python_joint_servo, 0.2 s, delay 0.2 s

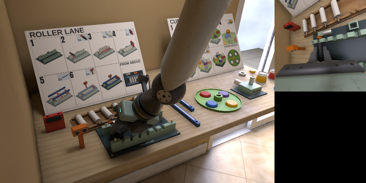R joints -12 42 5 120 -26 -22 -131, 568 201 37, 52 36 -77, 0 -91 -42, 18. Torso joints 536. Base. Camera 106 378 425, 78 -41 -47, -46 -89 1
arm.servo_j([-0.216, 0.741, 0.080, 2.096, -0.453, -0.385, -2.278])
arm.gripper.move(0.018)
torso.move(0.536)
base.move(0.000, 0.000, 0.000)

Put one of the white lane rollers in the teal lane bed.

arm.servo_j([-0.215, 0.740, 0.080, 2.097, -0.454, -0.384, -2.277])
arm.gripper.move(0.033)
